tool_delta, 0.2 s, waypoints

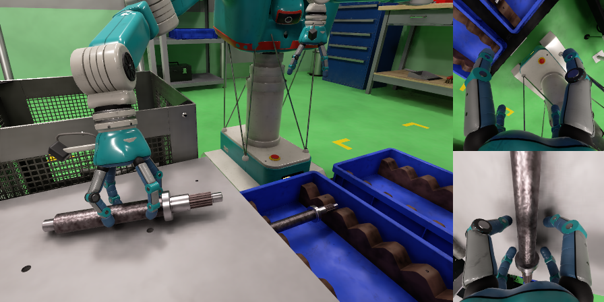R -146 267 329, 14 95 -29, 56 16 81, 68, tips 0 -42 122, 39 0 123, 0 40 123, -40 0 123. L 262 135 855, 0 100 0, -90 0 -44, 126, tips 0 73 123, 73 0 123, 0 -73 123, -73 0 123. Camera 745, 0 45 89, 100 -1 0

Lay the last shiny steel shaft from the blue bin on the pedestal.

R500501500500500500501t500500500i503500500m500502500r498500500 L500500500
